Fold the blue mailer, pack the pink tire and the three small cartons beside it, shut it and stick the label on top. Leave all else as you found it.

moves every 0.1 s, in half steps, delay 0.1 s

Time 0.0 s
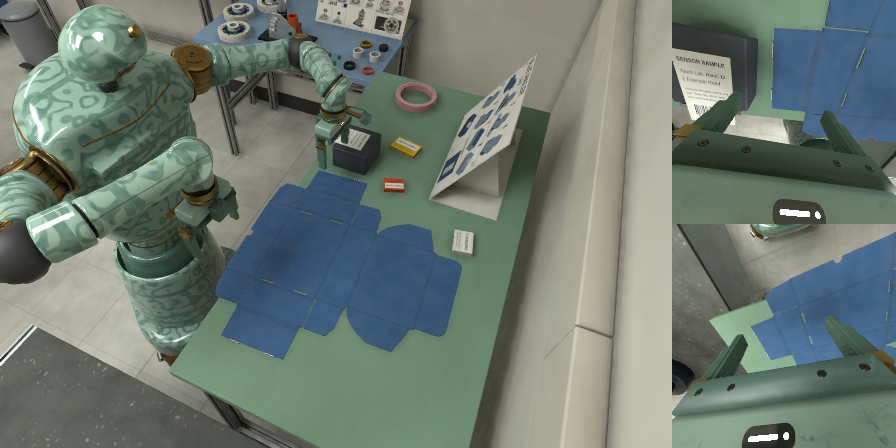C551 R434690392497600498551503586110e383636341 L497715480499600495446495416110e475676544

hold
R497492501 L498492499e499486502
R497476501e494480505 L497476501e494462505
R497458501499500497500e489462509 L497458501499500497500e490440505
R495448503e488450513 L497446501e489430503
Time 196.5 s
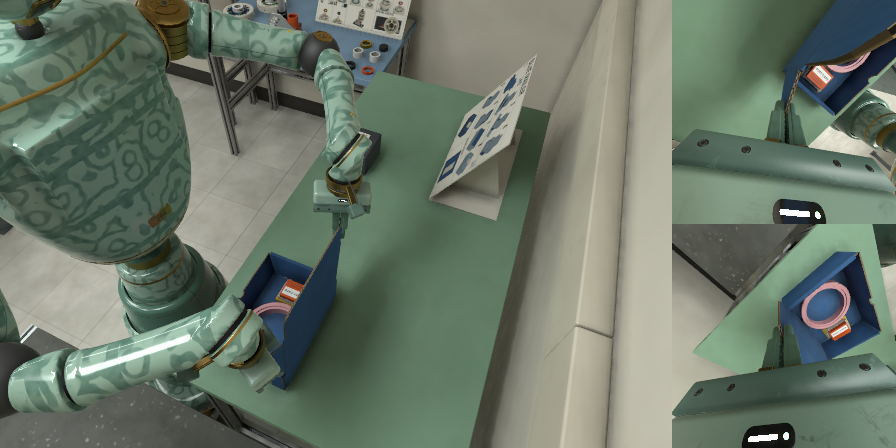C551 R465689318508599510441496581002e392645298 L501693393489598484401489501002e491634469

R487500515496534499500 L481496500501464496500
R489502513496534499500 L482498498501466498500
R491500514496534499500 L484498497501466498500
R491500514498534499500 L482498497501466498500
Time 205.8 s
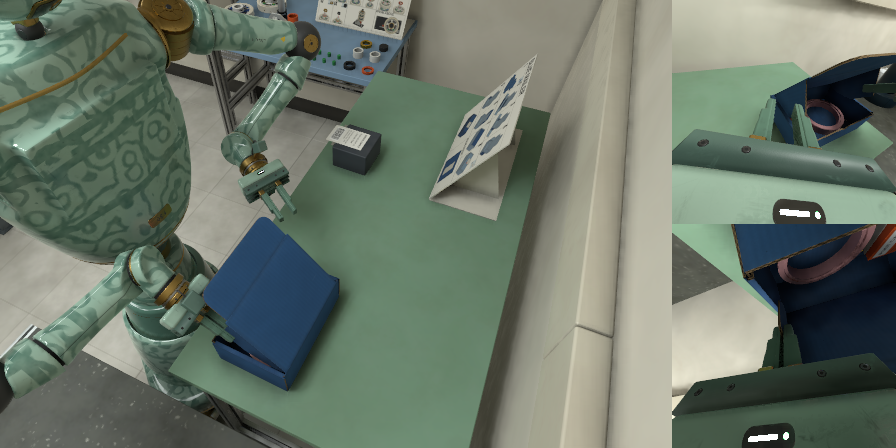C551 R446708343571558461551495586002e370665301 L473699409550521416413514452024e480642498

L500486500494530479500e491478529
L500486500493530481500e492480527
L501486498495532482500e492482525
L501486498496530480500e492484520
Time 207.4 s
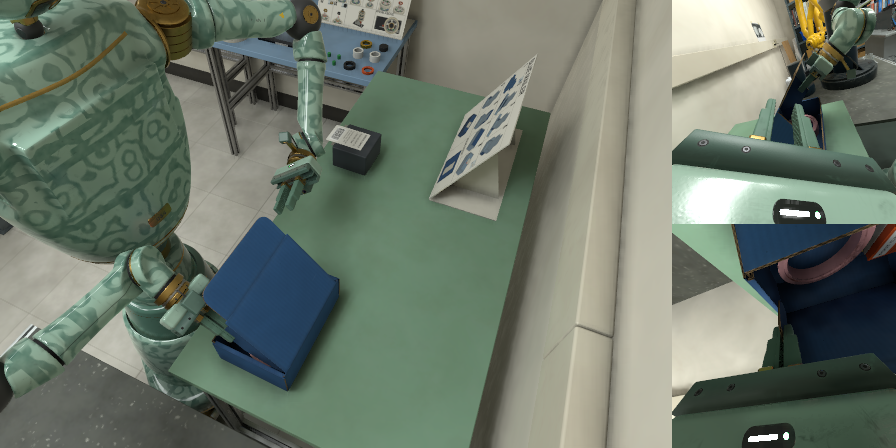C551 R446708343571558461551496586002e370665301 L472688403470500405425563523024e481631502

L490490486494524486500e525482460
L491492489496520486500e526478458
L495492490497514489500e519480466
Le510488480
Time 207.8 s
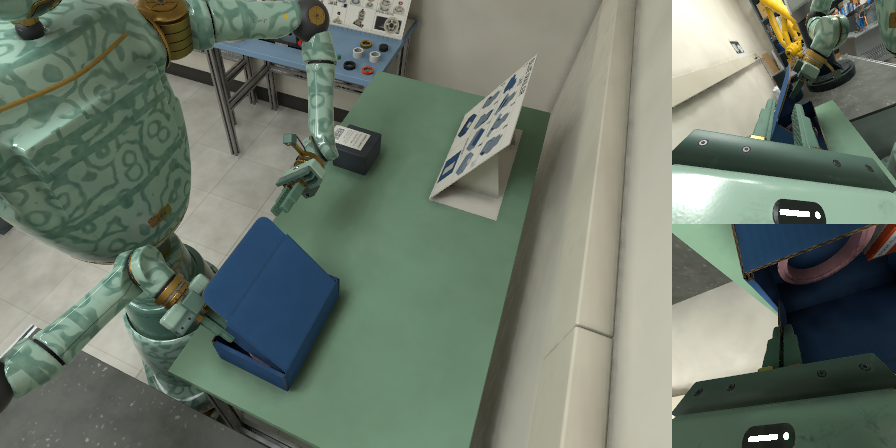C551 R446708343571558461551495586002e370665301 L471686400455501411437571533024e486628495

L499498497501504498500
L499500497500502500500
hold
hold
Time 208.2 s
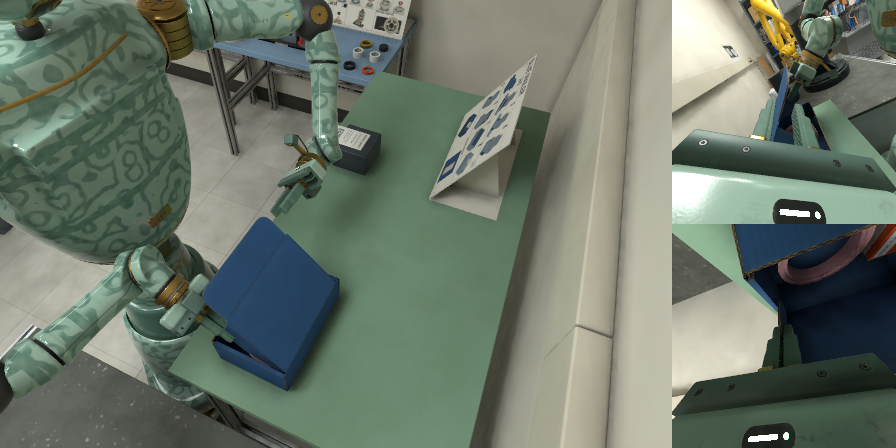C551 R446708343571558461551495586002e370665301 L470686399451502413440572535024e487626492

L497498495
L494498486
L489496476
L484494470
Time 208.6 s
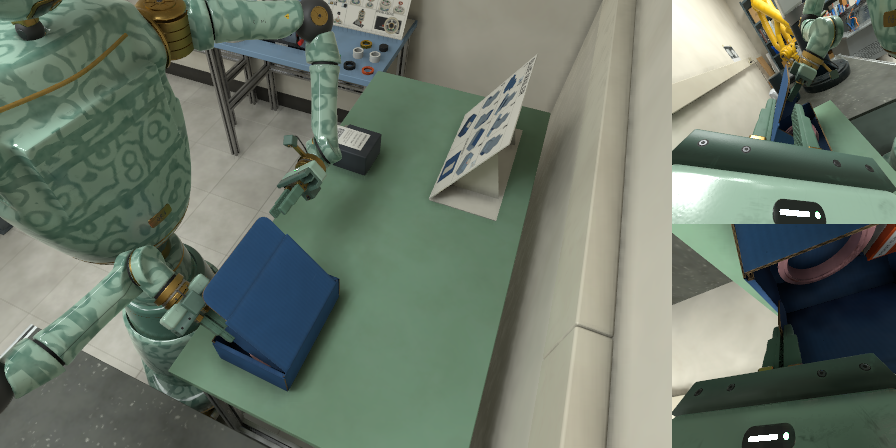C551 R446708343571558461551495586002e370665301 L470686397451501413440572534024e488626491

L484494472
L488498477
L492500485
hold
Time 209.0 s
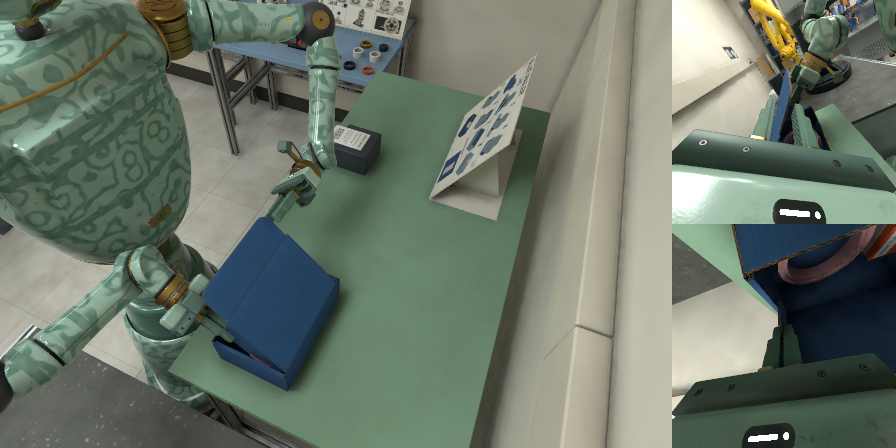C551 R446708343571558461551496586002e370665301 L467685392451501413440572534024e489627487

hold
hold
L495502496
L492504493
L494504494
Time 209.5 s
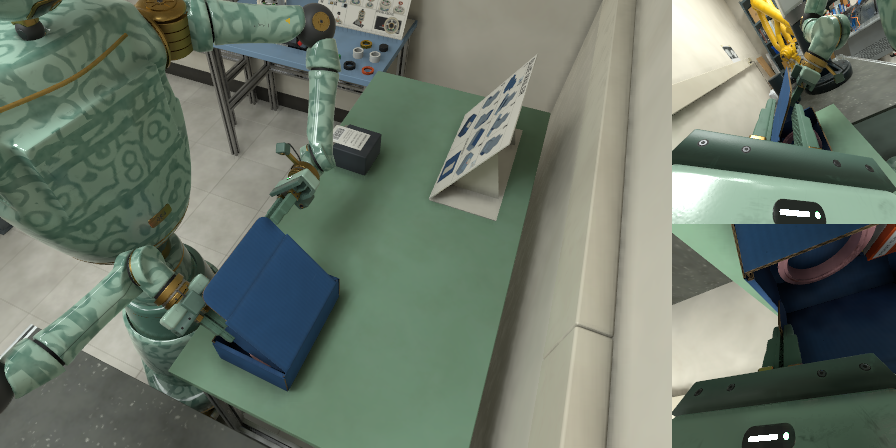C551 R446708343571558461551495586002e370665301 L466685391451501413440572534024e489628487

hold
hold
hold
L498500499500500500476
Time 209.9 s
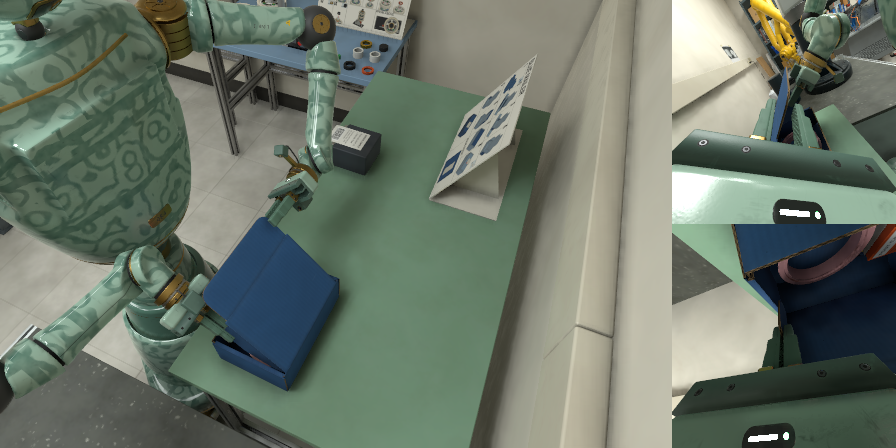C551 R446708343571558461551496586002e370665301 L466686390451501413440572534024e489628486

hold
hold
hold
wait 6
R500502500502500501522
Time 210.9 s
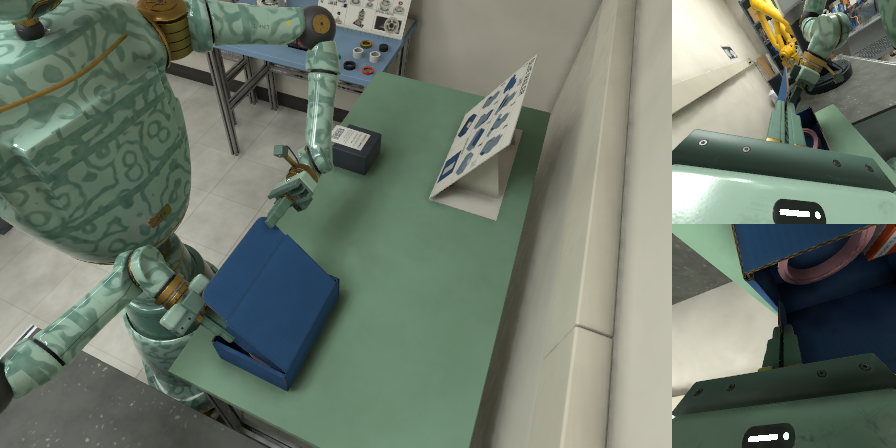C551 R446708343571558461551495586002e370665301 L465686390451502413440573534002e489628486

hold
hold
hold
R495496503
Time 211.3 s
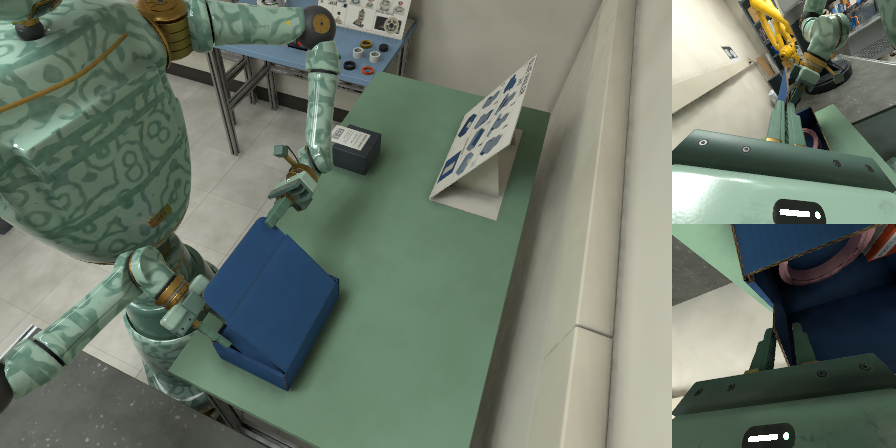C551 R446709343571558461551495586024e370665301 L465686390451502413440573535002e489628486

R488492505
R477486507
R465476510
R458474500499500502500e474492488
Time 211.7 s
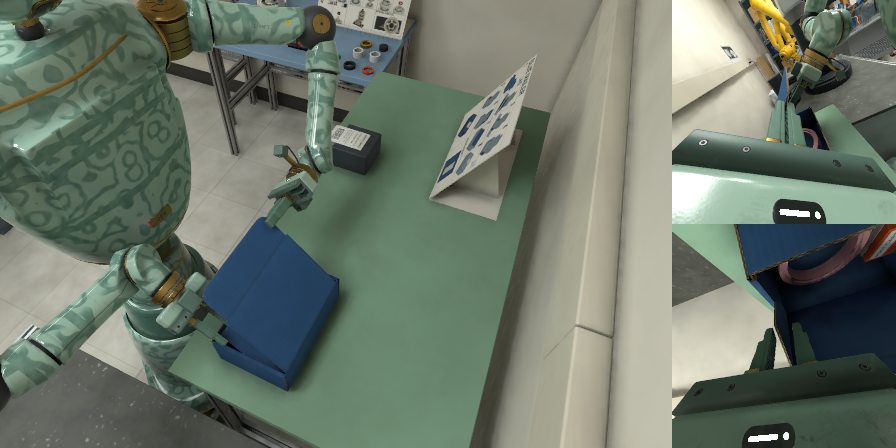C551 R443707344571559461551495586024e368665301 L465686390451502413440573535002e489628486

R459478477501500503500e467474473
R463486451503500505500e456454461
R466494435503500505500e449442457
R470496434502500507500e450438459
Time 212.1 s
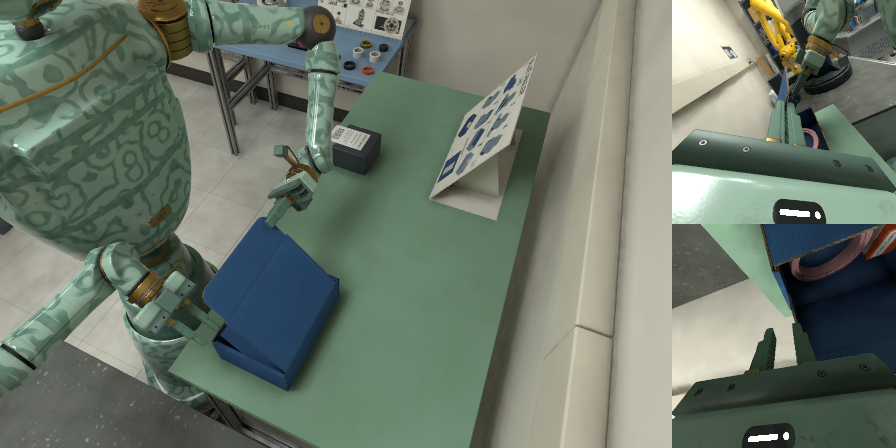C551 R435703339570561462551495586024e361661295 L465686390451502413440573534002e489628486

R474494444503498511500e460444467
R483490461506498514500e475452473 L498502499499500497500
R493488481509498518500 L496506501497500491500
R500486492508500521500 L492510504491500482500
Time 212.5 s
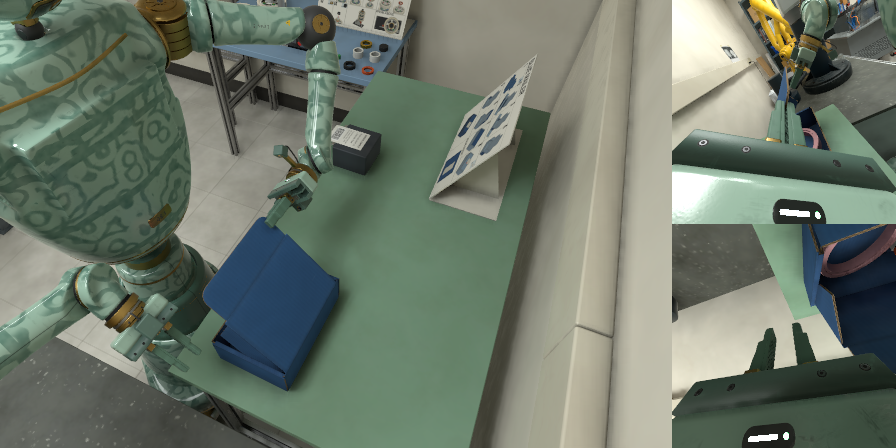C551 R430701328566567464550496586024e352649288 L465686390451502413441573534002e489628486

R501486496508498521500 L490514505487500475500
R501486498510498522500 L490516505484500470500
R499486497510498522500 L490516505484500470500
R499484497510498522500 L490518505485500468500
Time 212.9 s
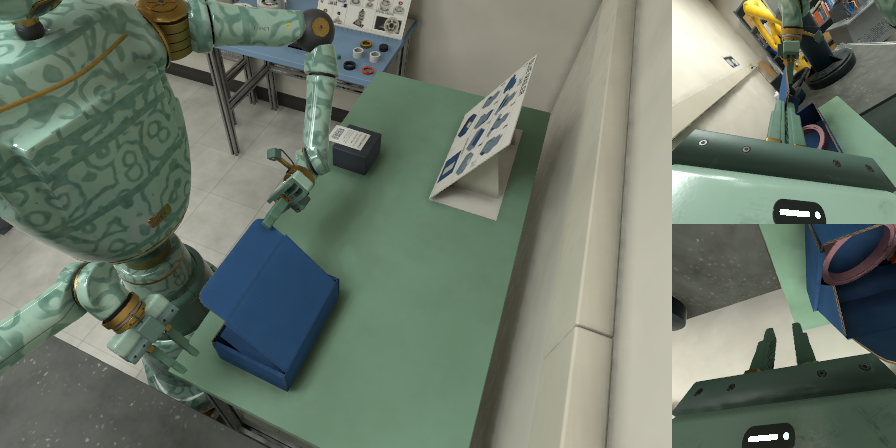C551 R430698326555578470550498587024e354644286 L464688390452503413454584528002e488631487

R499484497508498521500 L491518503483500467500e487528515
R499484497508498521500 L492518504483498467500e484530516
R498486499510498522500 L492518506483498467500e488524511
R498488499509498519500 L492518506483500467500
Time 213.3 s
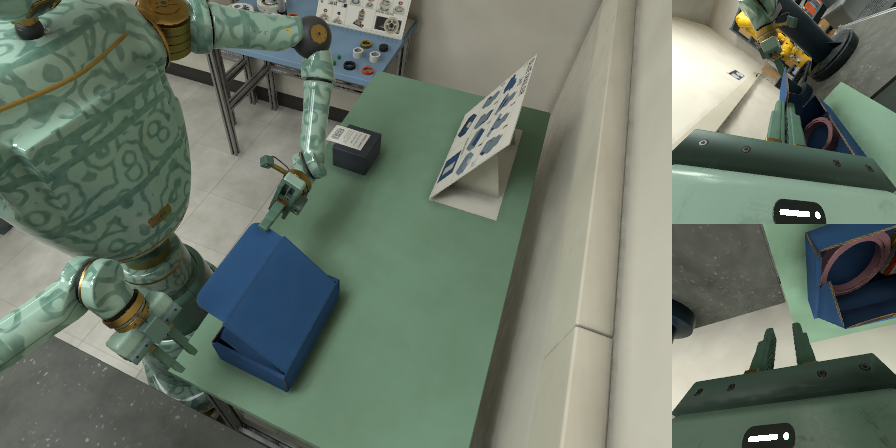C551 R430694326543587476548501588024e357638284 L462691391452504412474595518002e486636489

R500490500506498514500 L492520504483500467500
R500492500503498509500 L495518503483500467500
L495518503483500467500
L496518501483500467500
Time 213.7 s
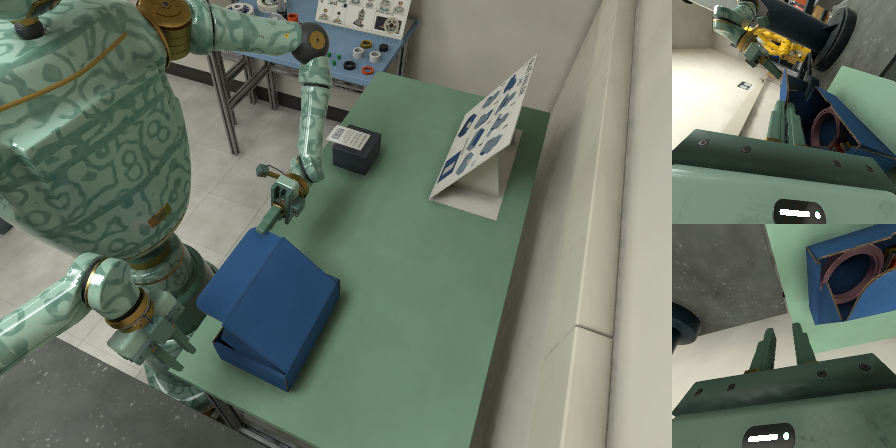C551 R430691325533592481547502588024e360635283 L460695392453505412497600507002e485639489

L497518503483500467500
L497520503483500467500
L499520502483498467500
L499520502483498467500
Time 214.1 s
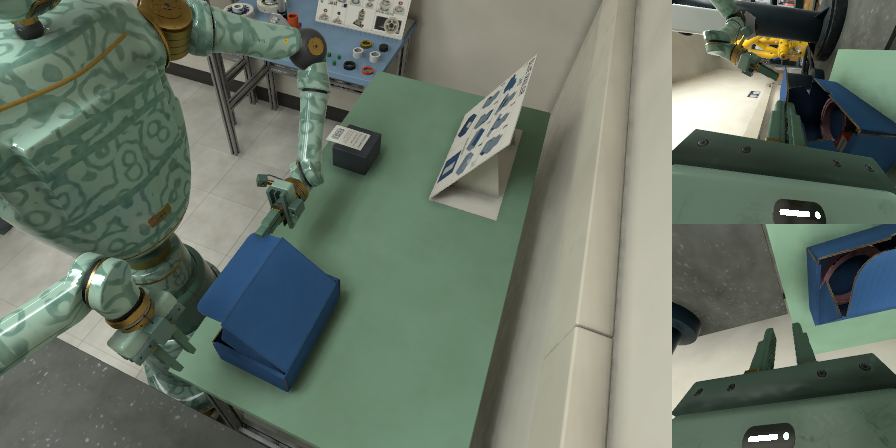C551 R430691325532593481547502588024e360635284 L460698392454505411520598495002e483643489

L500518500483500467500
L500516500483500467500
L501516498483500467500
L501518496483500467500
